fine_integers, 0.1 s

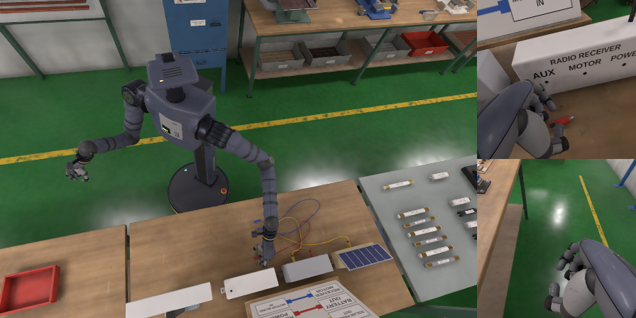R 503 -308 174, 35 26 -90, 34 -93 -14, 11, tips 17 29 106, 18 66 108, 6 44 74, -10 40 66, -22 39 60. L 359 631 16, 33 -27 -91, -63 -78 0, 11, tips 18 -28 107, 17 -66 107, 7 -43 74, -10 -40 66, -22 -39 59. Base. Camera 586 526 1310, -46 -17 -87, -48 87 8
50256,-30793,17360,-28348,-4510,-5911,1133,1714,2854,10594,1753,6616,10811,644,4357,7393,-977,4007,6583,-2151,3908,5972,35933,63128,1629,27673,-9736,6175,1132,1754,-2828,10669,1742,-6572,10749,650,-4349,7425,-953,-4050,6619,-2157,-3929,5937,0,0,0

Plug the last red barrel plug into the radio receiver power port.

50235,-30789,17374,-28346,-4510,-5915,1116,1724,2847,10595,1754,6613,10805,644,4350,7365,-981,4002,6566,-2103,3921,5948,36130,62918,326,27687,-9731,6176,1174,1730,-2777,10583,1732,-6573,10827,649,-4356,7442,-953,-4050,6630,-2143,-3930,5941,2,0,4
